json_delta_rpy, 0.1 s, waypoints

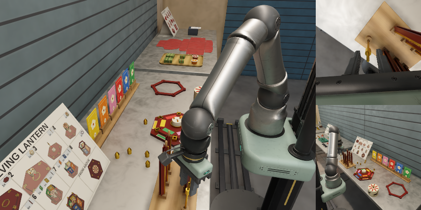R 335 451 955, 3 1 -100, 70 -71 2, 32. Base. Camera 322 930 1514, 18 -84 -52, -98 -21 0

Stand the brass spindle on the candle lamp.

{"arm": {"position": {"x": 0.0, "y": 0.2, "z": 1.1}, "grip": 0.00}}
